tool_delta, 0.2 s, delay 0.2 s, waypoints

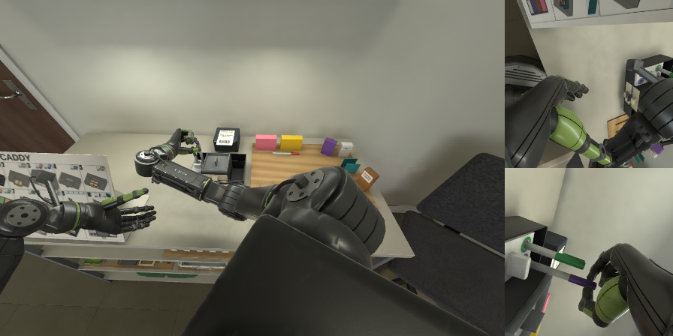R -206 457 557, 83 33 46, -46 -7 88, 2, tips 17 34 106, 18 57 108, 7 44 66, -10 42 59, -21 41 53. L -297 438 275, 83 20 52, 28 -96 -8, 96, tips 15 12 123, 21 -106 124, 4 -106 125, -13 -107 122, -28 -104 102. Base. Head -58 47. Camera 621, 0 73 68, 100 0 0

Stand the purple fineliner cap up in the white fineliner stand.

R521499508500499500499t500502499i501495497m500500500r500500500l500500500 L500500501t500500500i500500500m500500500 B500500500 E502500
